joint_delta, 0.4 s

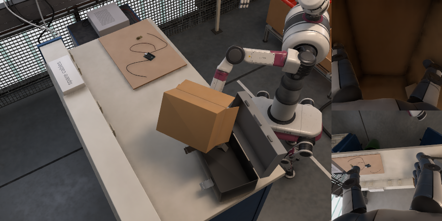R joints 146 45 65 106 -53 -79 -80, 459 -170 1336, 22 22 -95, -71 71 0, 126, tips 0 -75 145, 23 74 147, 0 74 147, -23 74 147. L joints 95 -1 -39 84 73 82 -4, 549 632 1186, 27 80 54, 10 54 -84, 126, tips 0 91 131, 23 -95 136, 0 -95 136, -23 -95 136. Torso joints 305. Camera 310 1576 2525, 22 -57 -79, -96 -28 -7

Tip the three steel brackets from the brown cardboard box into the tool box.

R500501500500500500500500i500500500 L459522495411558561413500t500533464i500483479m500483477r500482479
